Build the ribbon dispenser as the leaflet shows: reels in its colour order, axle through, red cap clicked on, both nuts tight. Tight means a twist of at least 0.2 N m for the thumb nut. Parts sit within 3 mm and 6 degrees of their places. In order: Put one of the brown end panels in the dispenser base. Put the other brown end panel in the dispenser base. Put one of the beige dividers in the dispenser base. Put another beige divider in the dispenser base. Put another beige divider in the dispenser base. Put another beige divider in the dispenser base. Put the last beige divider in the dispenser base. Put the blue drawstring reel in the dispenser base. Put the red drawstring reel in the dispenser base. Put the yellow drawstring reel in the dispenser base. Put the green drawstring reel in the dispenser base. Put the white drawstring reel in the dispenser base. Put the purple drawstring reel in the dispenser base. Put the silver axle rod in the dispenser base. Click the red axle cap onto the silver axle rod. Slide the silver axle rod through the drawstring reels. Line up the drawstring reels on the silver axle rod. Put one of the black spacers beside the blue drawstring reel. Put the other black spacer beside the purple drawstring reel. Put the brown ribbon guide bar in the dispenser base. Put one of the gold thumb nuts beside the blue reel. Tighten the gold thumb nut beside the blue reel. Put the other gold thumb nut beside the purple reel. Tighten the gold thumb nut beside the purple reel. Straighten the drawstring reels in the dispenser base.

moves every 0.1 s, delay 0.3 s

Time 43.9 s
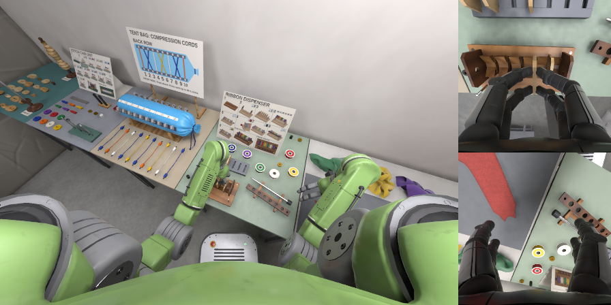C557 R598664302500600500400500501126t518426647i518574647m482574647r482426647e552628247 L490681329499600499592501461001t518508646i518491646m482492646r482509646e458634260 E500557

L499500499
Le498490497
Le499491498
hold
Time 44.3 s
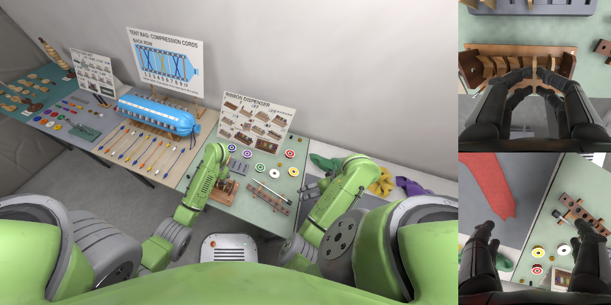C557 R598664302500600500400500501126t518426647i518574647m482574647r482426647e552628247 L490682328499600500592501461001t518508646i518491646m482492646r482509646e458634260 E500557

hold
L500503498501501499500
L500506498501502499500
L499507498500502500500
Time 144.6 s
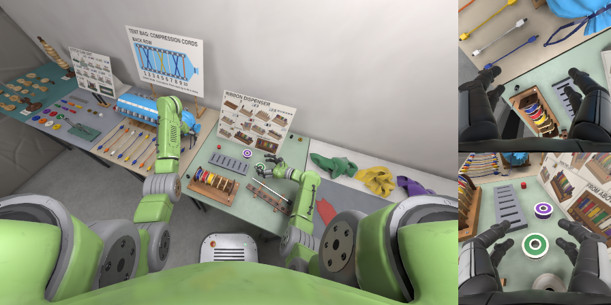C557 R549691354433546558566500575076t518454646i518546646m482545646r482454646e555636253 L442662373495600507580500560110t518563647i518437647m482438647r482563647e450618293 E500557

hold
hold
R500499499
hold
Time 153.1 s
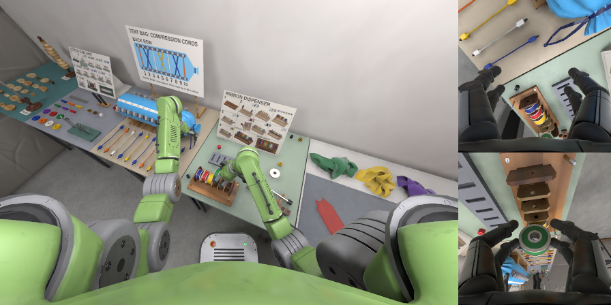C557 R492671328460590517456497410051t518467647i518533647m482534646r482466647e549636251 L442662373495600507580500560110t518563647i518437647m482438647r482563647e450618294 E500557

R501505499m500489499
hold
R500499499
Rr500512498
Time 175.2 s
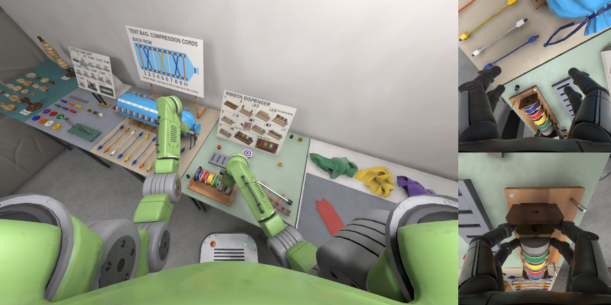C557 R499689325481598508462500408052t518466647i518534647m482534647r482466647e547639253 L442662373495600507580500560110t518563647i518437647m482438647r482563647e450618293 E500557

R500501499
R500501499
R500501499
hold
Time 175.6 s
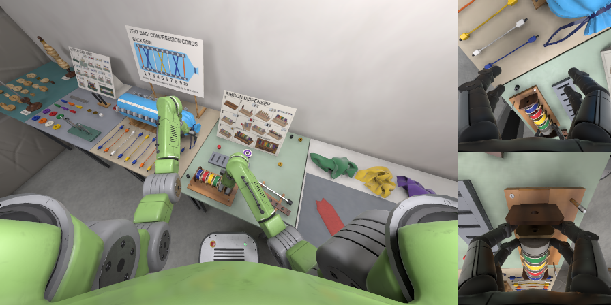C557 R498689325481598508462500408052t518466647i518534647m482534647r482466646e547639253 L442662373495600507580500560110t518563647i518437647m482438647r482563647e450618294 E500557

hold
hold
Rt500494500i500505500m500499499r500501500
Rt500492500i500508500m500503499r500496500
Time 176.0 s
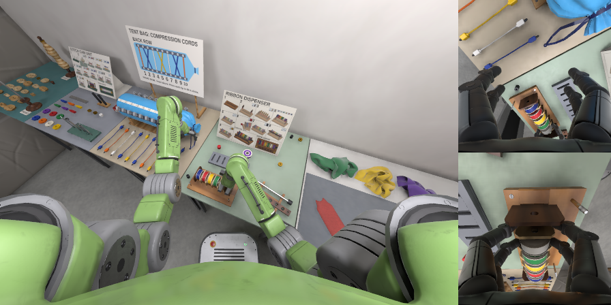C557 R498690325481598508462500408052t518466647i518534647m482534647r482466646e547639253 L442662373495600507580500560110t518563647i518437647m482438647r482563647e450618294 E500557

Rm500504499r500495500
Rm500505500r500494500
Rm500505500r500495500
Rm500504501
hold
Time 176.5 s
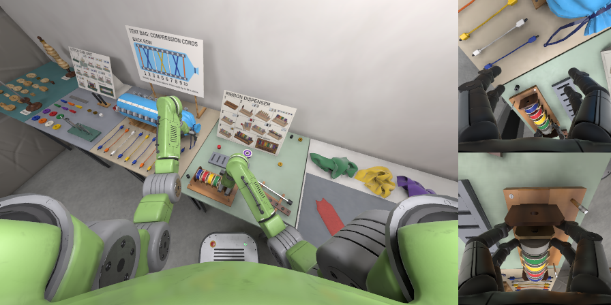C557 R498690325481598508462500408066t518459647i518541647m482537646r482463646e547639253 L442662373495600507580500560110t518563647i518437647m482438647r482563647e450618294 E500557

hold
R500495499
R501491499
R501486499
R501482498
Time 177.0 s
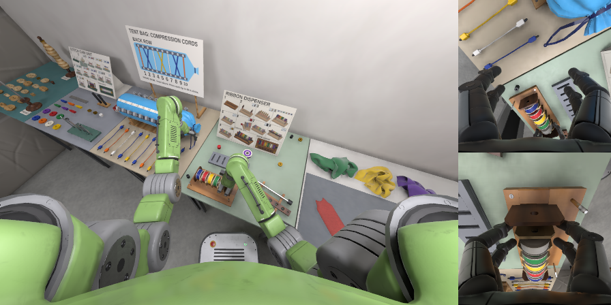C557 R498689325481598508462500408067t518459647i518542647m482542647r482459646e547639253 L442662373495600507580500560110t518563647i518437647m482438647r482563647e450618294 E500557

R501477499
R501473501501499499500
R504475507503498496500
R508483513505496492500
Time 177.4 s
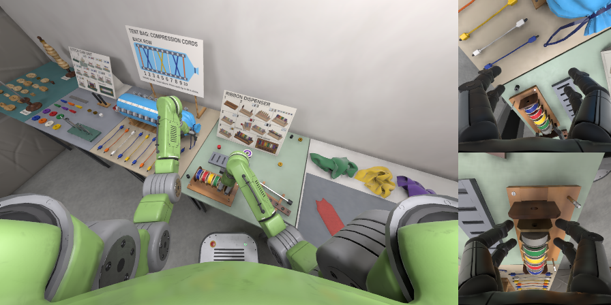C557 R499684324481598508462500408067t518459647i518542647m482542647r482459646e547638253 L442662373495600507580500560110t518563647i518437647m482438647r482563647e450618293 E500557

R511491518506494490500
R512497521507493488500
R513500522508492487500
R513500521508492486500
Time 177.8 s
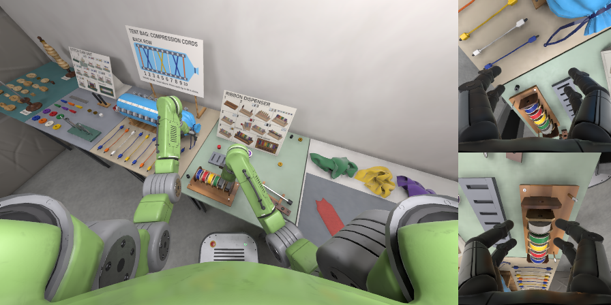C557 R501674329488598513466508406067t518458647i518542647m482542647r482459646e545635258 L442662373495600507580500560110t518563647i518437647m482438647r482563647e450618294 E500557

R512501519508491486500
R511501519508491487500
R510501518507491487500
R510501517506490486500
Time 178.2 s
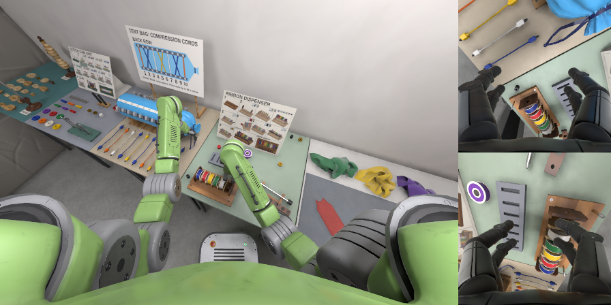C557 R507674339505597523480523405067t518458647i518542647m482542647r482459646e542636261 L442662373495600507580500560110t518563647i518437647m482438647r482563647e450618293 E500557

R510501517506490486500
R511500517506490487500
R510500516505490487500
R510501515505490486500
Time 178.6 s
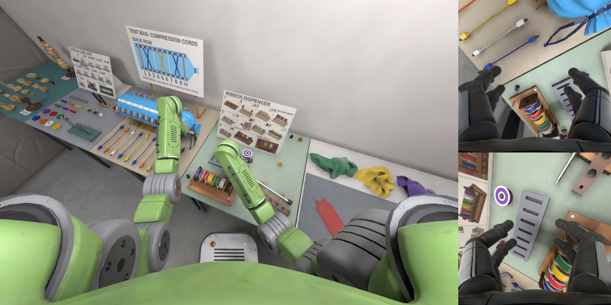C557 R512674347520592533500534406067t518458647i518542647m482542647r482459646e539637264 L442662373495600507580500560110t518563647i518437647m482438647r482563647e450618293 E500557

R510501515505489486500
R510501515504489487500
R509500515503490487500
R509500514503490486500
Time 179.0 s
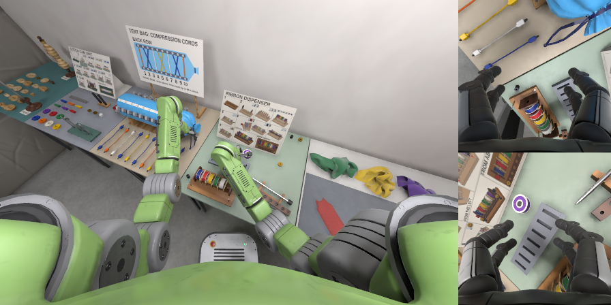C557 R517675355533584543522538410067t518458647i518542647m482542647r482459646e538638265 L442662373495600507580500560110t518563647i518437647m482438647r482563647e450618293 E500557

R509500513503489486500
R510501513503489486500t500499500m500501500r500499500
R510501513502489486500
R509502512502490487500t500498500i500502500m500502500r500498500
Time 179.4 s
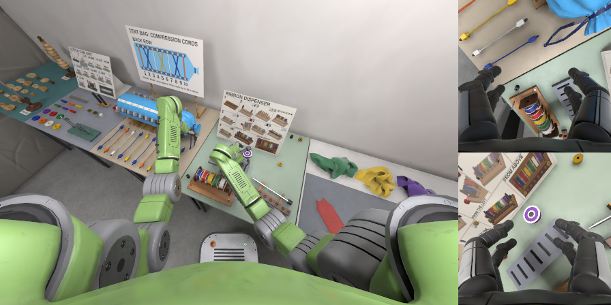C557 R521675362541575551543534416067t518458647i518542647m482542647r482459646e538638266 L442662373495600507580500560110t518563647i518437647m482438647r482563647e450618293 E500557

R509501512502490487500
R509501512501489486500t500498500i500503500m500502500r500497500
R508501512501489486500t500498500m500502500
R508502512501490486500t500498500i500503500m500503500r500497500
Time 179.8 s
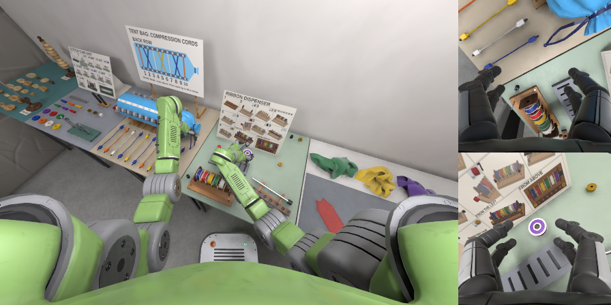C557 R524675368546566559559526424068t518457647i518542647m482542647r482458646e538639266 L442662373495600507580500560110t518563647i518437647m482438647r482563647e450618293 E500557

R508503512501490486500t500498500
R508505511501490487500t500498500i500502500m500502500r500498500
R506514507501492491500
R504523504501495494500
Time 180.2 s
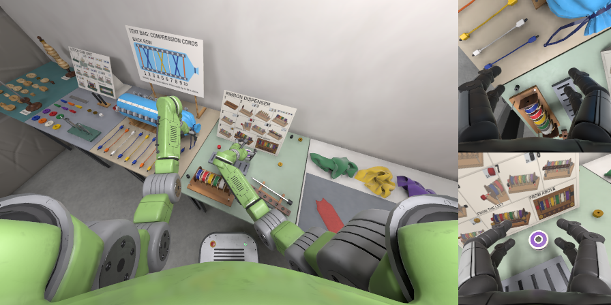C557 R528676374549555567575512435073t518455647i518545647m482545647r482455646e538639266 L442662373495600507580500560110t518563647i518437647m482438647r482563647e450618293 E500557

R502528502
R501529500500499499500t500501500r500501500
R500525499t500505500i500494500m500494500r500507500
R500520498t500501500i500499500m500499500r500501500
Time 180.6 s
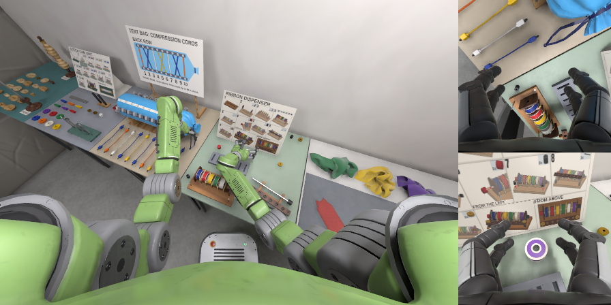C557 R530683378549547573583500444077t518453647i518546647m482546647r482454646e538640267 L442662373495600507580500560110t518563647i518437647m482438647r482563647e450618293 E500557

R500514498
R501509499
R501504499
hold
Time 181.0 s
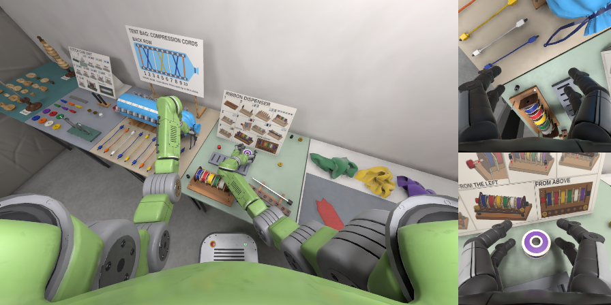C557 R530693378549547573583500444071t518456647i518544647m482543647r482457646e537640269 L442662373495600507580500560110t518563647i518437647m482438647r482563647e450618293 E500557

hold
hold
hold
hold
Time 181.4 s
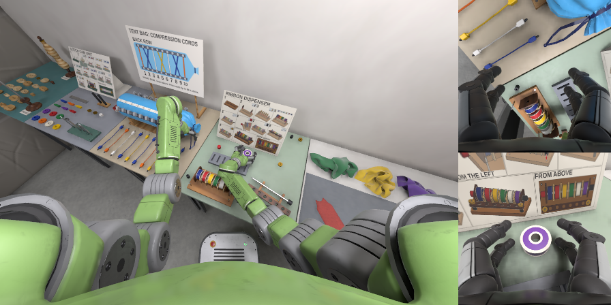C557 R531695378549547573583500444074t518455647i518545647m482545647r482455646e537640269 L442662373495600507580500560110t518563647i518437647m482438647r482563647e450618293 E500557

R501499499
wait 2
R501501499t500502500i500498500m500499500r500501500
R501502499t500504500i500494500m500493500r500507500
R502503499t500502500i500498500m500498500r500503500
R502502500t500506499i500492499m500491499r500509499
R501501500t500501500i500501500m500501500r500499500
Ri500501500
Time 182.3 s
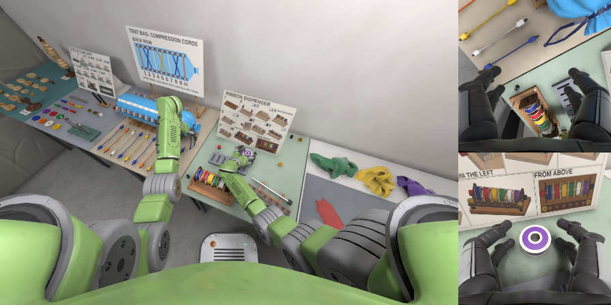C557 R531696378549547573583500444069t518457647i518542647m482542647r482458646e537640270 L442662373495600507580500560110t518563647i518437647m482438647r482563647e450618293 E500557

hold
Rt500503500i500497500m500498500r500502500
Rt500506499i500491499m500491499r500509499
Rt500502500i500498500m500498500r500502500
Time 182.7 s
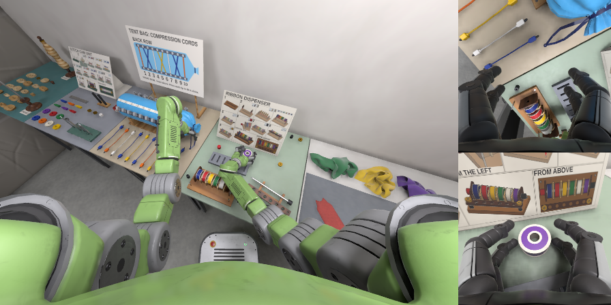C557 R531697378549547573583500444066t518459646i518541647m482541647r482459646e537640270 L442662373495600507580500560110t518563647i518437647m482438647r482563647e450618293 E500557

Rt500506500i500492499m500491499r500509500
Rt500502500i500498500m500498500r500502500
Rt500503500i500495500m500495500r500505500
Rt500507499i500489498m500488498r500512498
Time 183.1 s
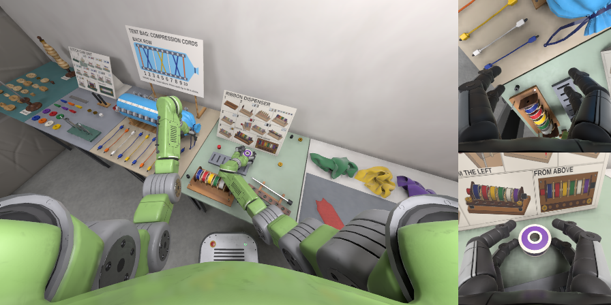C557 R531697378549547573583500444058t518463646i518536647m482537646r482464646e537640270 L442662373495600507580500560110t518563647i518437647m482438647r482563647e450618293 E500557

Rt500511498i500483496m500481496r500519496
Rt500499500i500503500m500499500r500501500
Rt500495501i500509502
hold
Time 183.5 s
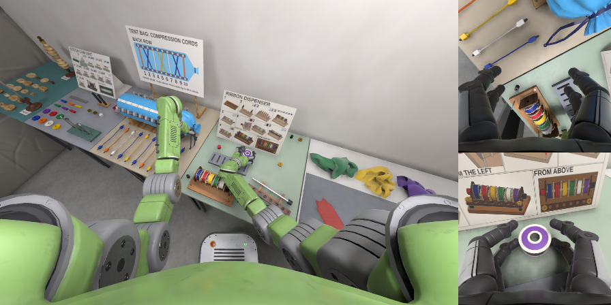C557 R531697378549547573583500444043t518469646i518528645m482534646r482466646e537640270 L442662373495600507580500560110t518563647i518437647m482438647r482563647e450618293 E500557

hold
R501497499m500498500r500501500
R501493499r500502500
R501489499
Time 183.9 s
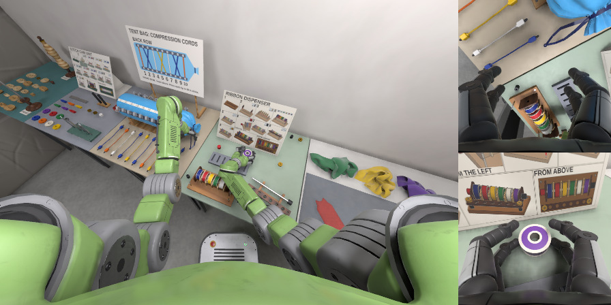C557 R531697378549547573583500444049t518467646i518532646m482535647r482465646e537640270 L442662373495600507580500560110t518563647i518437647m482438647r482563647e450618293 E500557

R501484499m500497500
R502476499
R501468499r500503500
R500464498500501501500m500497500
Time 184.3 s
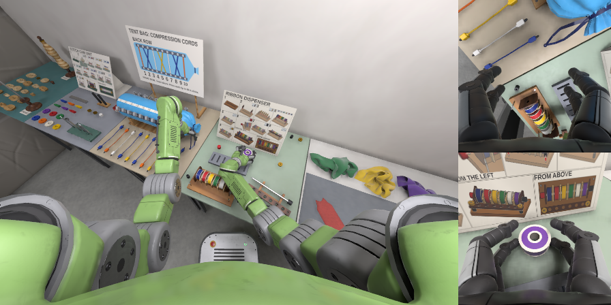C557 R531694378549547573583500444051t518467646i518534647m482535647r482465647e538640268 L442662373495600507580500560110t518563647i518437647m482438647r482563647e450618293 E500557

R499465496500502503500
R497473493500504506500
R496484489499506509500m500496499r500504500
R495492487499507512500
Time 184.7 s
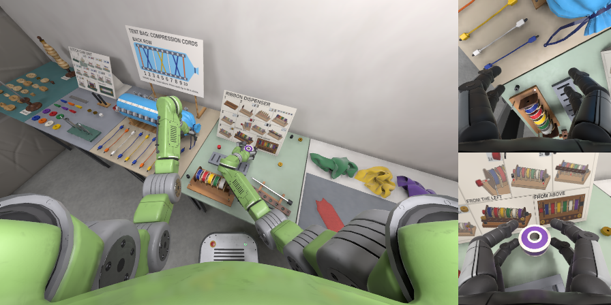C557 R531680378549548573583501444051t518467646i518534647m482535647r482465647e539640266 L442662373495600507580500560110t518563647i518437647m482438647r482563647e450618293 E500557

R494496485499508514500
R494496485499509515500
R495497485498509515500r500505500
R495498485498508515500r500505499
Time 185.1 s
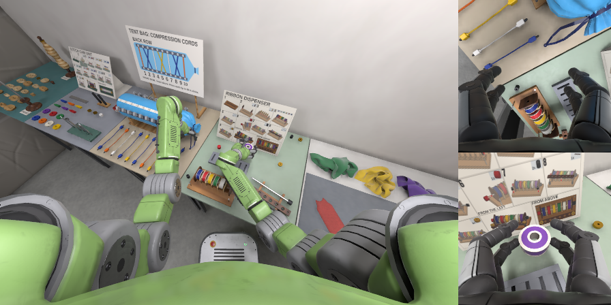C557 R529675374547555569578511438051t518466646i518534647m482534647r482465647e540640264 L442662373495600507580500560110t518563647i518437647m482438647r482563647e450618293 E500557

R495497485498508515500
R495497484497509515500m500496500
R494498484497509515500
R494499483497509514500m500495500
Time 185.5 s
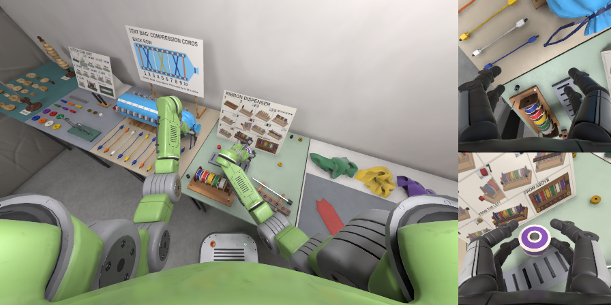C557 R526674367542566562565526429051t518466646i518534647m482535647r482465647e541639263 L442662373495600507580500560110t518563647i518437647m482438647r482563647e450618293 E500557

R494498483497509514500
R495498482497509515500
R495497483497509515500m500494499
R495497483496509514500r500505499
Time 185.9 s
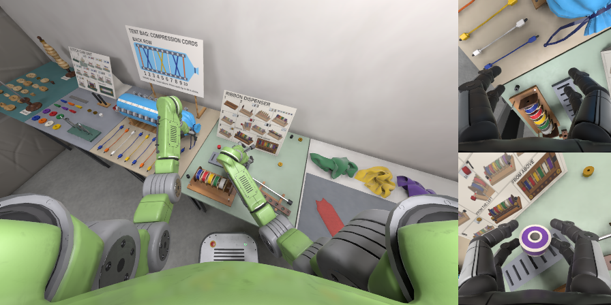C557 R523673361534577555549536420051t518466646i518534647m482535647r482466647e542639261 L442662373495600507580500560110t518563647i518437647m482438647r482563647e450618293 E500557

R494497483495509514500
R494497484495509514500
R494497484496509514500
R494497483496509515500m500494499
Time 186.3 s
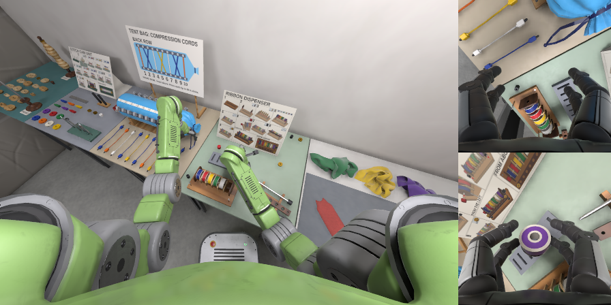C557 R520673352521586546526541413051t518466646i518534647m482535647r482466647e544638258 L442662373495600507580500560110t518563647i518437647m482438647r482563647e450618293 E500557

R494498483495509514500
R494498482494508514500
R493498482494508514500
R494499481494508514500
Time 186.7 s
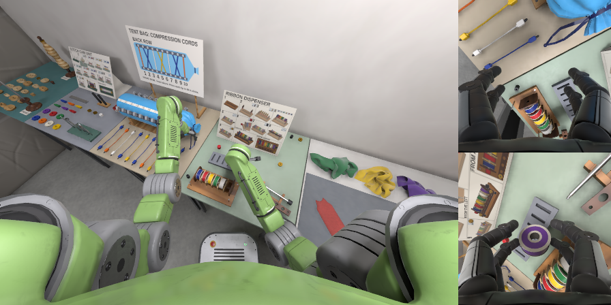C557 R517672345508592539506539408051t518466646i518534647m482534647r482466647e547637255 L442662373495600507580500560110t518563647i518437647m482438647r482563647e450618293 E500557

R494499480494508514500r500506499
R494498480493508514500
R494498480493508514500
R494498480493507514500
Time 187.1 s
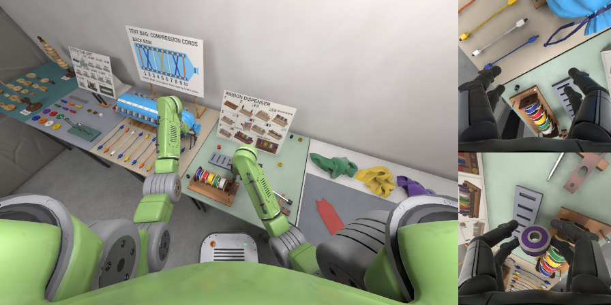C557 R513671337493595531487530405051t518466646i518534647m482534647r482465647e549636250 L442662373495600507580500560110t518563647i518437647m482438647r482563647e450618293 E500557

R494498480492507514500
R494499480492507513500m500494498
R494500482493506512500
R496505486495505510500
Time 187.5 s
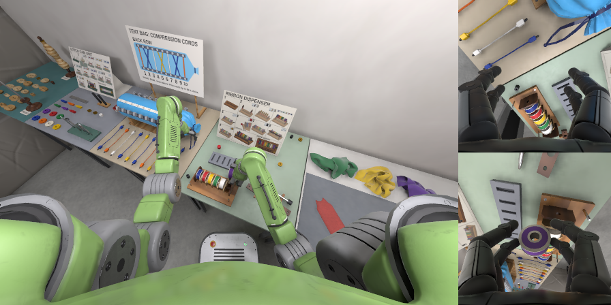C557 R510671330478594524473518406051t518466646i518534647m482534647r482466647e551636246 L442662373495600507580500560110t518563647i518437647m482438647r482563647e450618294 E500557

R497510491496503507500m500494499
R499511495
R500509498m500493500r500507499
R500505499
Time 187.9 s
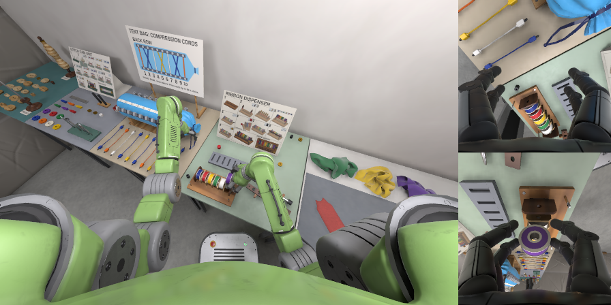C557 R507672322462591518461502408051t518466646i518534647m482534646r482466647e553635240 L442662373495600507580500560110t518563647i518437647m482438647r482563647e450618294 E500557

hold
hold
R500504499
R500510498500501499500
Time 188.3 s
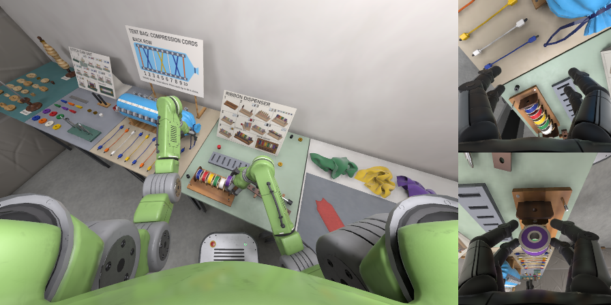C557 R507675321461591516461500408051t518466646i518534647m482534647r482466647e553636239 L442662373495600507580500560110t518563647i518437647m482438647r482563647e450618294 E500557

R500514498
R500516499
R500516500
R500515499
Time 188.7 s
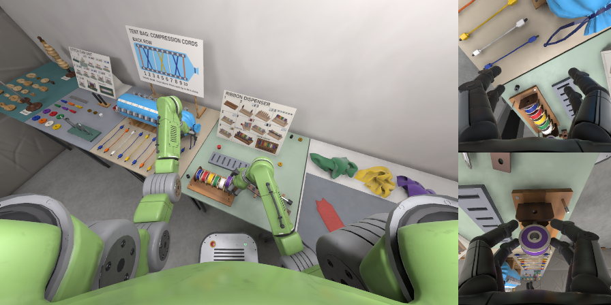C557 R507678321462591516460500408051t518466646i518534647m482534647r482466647e554636238 L442662373495600507580500560110t518563647i518437647m482438647r482563647e450618294 E500557

R500513499
R500512498
R500509499r500508499
R500507499
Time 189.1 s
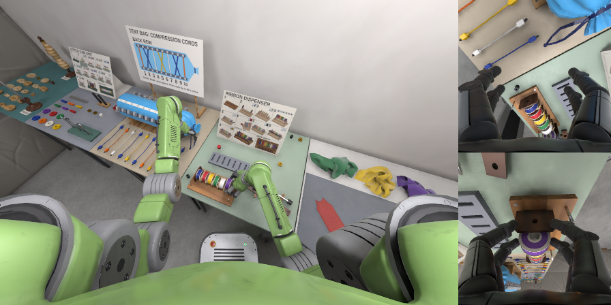C557 R506685321462591516460500408051t518466646i518534647m482534647r482466647e554638238 L442662373495600507580500560110t518563647i518437647m482438647r482563647e450618294 E500557

R500505499
R500504499
hold
hold
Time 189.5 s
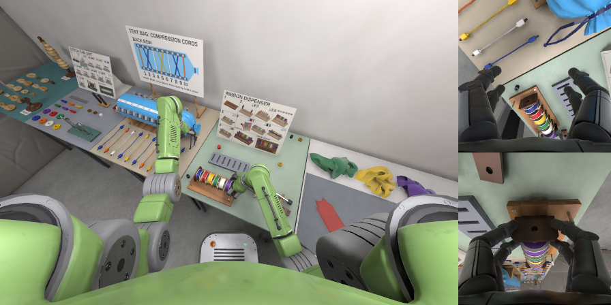C557 R506689321462591516460500408051t518466646i518534647m482534647r482466647e554638238 L442662373495600507580500560110t518563647i518437647m482438647r482563647e450618294 E500557

hold
R501500499
hold
hold
R500500499
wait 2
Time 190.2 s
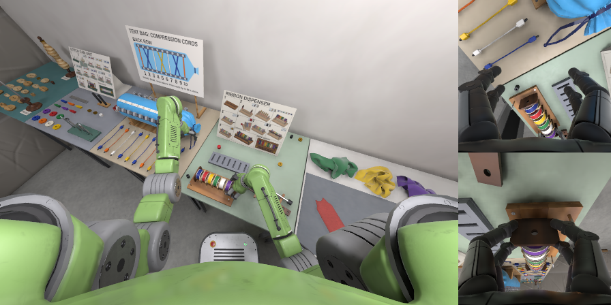C557 R506690321462591517460500408051t518466646i518534647m482534647r482466647e554638237 L442662373495600507580500560110t518563647i518437647m482438647r482563647e450618294 E500557

hold
Rt500494500i500506500m500498499r500502499
Rt500492500i500508500m500502499r500498499
Rm500504499r500497499
Rt500496500m500504500r500496500
Ri500502500m500505500r500495500
Rm500504501r500495501
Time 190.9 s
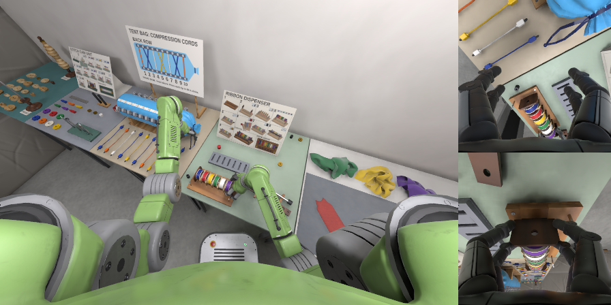C557 R506690321462591517460500408064t518460646i518540647m482536646r482464646e554638237 L442662373495600507580500560110t518563647i518437647m482438647r482563647e450618294 E500557

hold
hold
Rm500501500
hold
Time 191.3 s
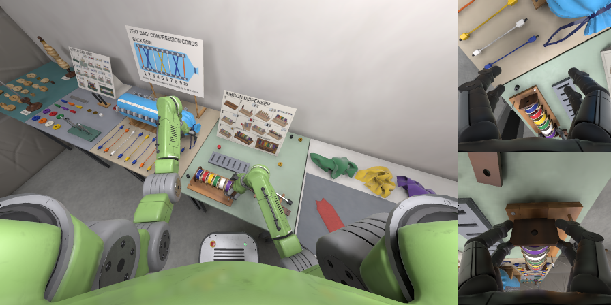C557 R506690321462591517460500408067t518458646i518542647m482542647r482458647e554638237 L442662373495600507580500560110t518563647i518437647m482438647r482563647e450618294 E500557

hold
R500495499
R500490499
R501485499
R501481499
R502476499
R506473499499500499500t500502500i500499500m500498500r500501500
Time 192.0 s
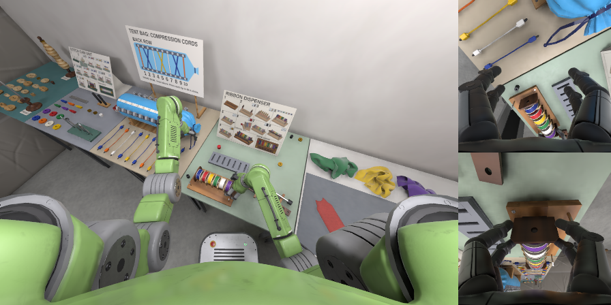C557 R506688321462591517460500408067t518458646i518542647m482542647r482458647e554638237 L442662373495600507580500560110t518563647i518437647m482438647r482563647e450618294 E500557

R516477498498502497500t500504500i500494500m500494500r500506500
R526484497497503495500t500502500i500498500m500498500r500502500
R535492495496504493500t500504500i500495500m500495500r500505500
R541498494495505492500t500511499i500485498m500485498r500515498
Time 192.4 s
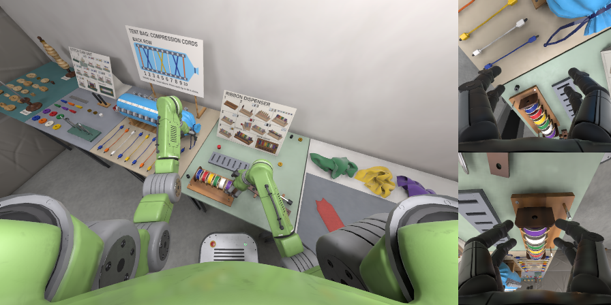C557 R509677321463591516460500408066t518459646i518541647m482541647r482459647e554636238 L442662373495600507580500560110t518563647i518437647m482438647r482563647e450618294 E500557

R544502494495505492500t500501500i500499500m500499500r500501500
R545503493495505491500t500508499i500489498m500489498r500511498
R545503493495505491500t500499501i500503501m500503501r500497501
R546503493495505491500t500502500i500499500m500499500r500501500
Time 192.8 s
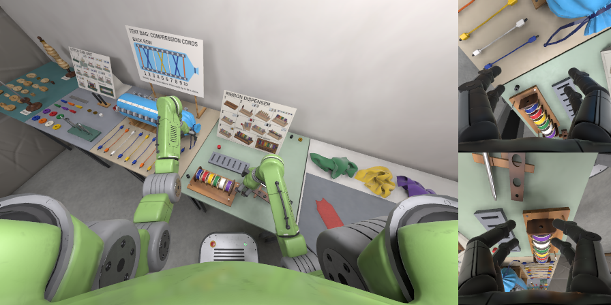C557 R522674319472595514454499411055t518464646i518535647m482535647r482465647e553634237 L442662373495600507580500560110t518563647i518437647m482438647r482563647e450618294 E500557

R546503494495505491500t500500501i500502501m500502501r500498501
R545503494495505491500t500503500i500498500m500498500r500502500
R543504495495505491500i500496499m500496499r500505499
R540505496496505491500t500510498i500485497m500485497r500515497
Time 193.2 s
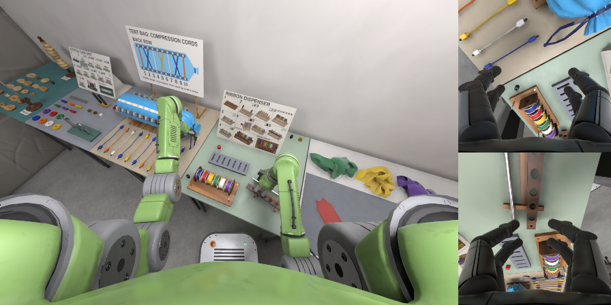C557 R544676316485599508447499415047t518468646i518531646m482531646r482469646e551632237 L442662373495600507580500560110t518563647i518437647m482438647r482563647e450618294 E500557

R530511496497504493500t500504500i500496500m500496500r500504500
R520517497498502496500t500507499i500493499m500493499r500507499
R510521498499501497500t500515496i500482494m500482494r500519494
R503522499t500503500i500499501m500498501r500501501
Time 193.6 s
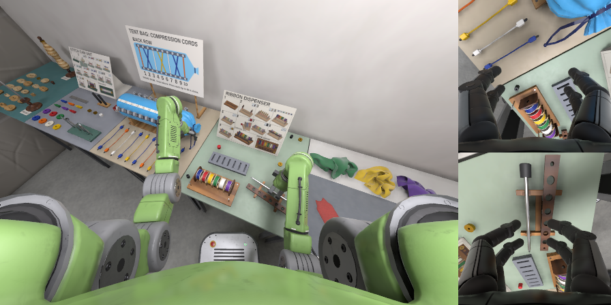C557 R560678314496600502442499419038t518472646i518526645m482526645r482474646e550632239 L442662373495600507580500560110t518563647i518437647m482438647r482563647e450618294 E500557

R500519499t500503500i500496500m500496500r500504500
R500513499t500494503i500509504m500509504r500491504
R500506499
R500502499
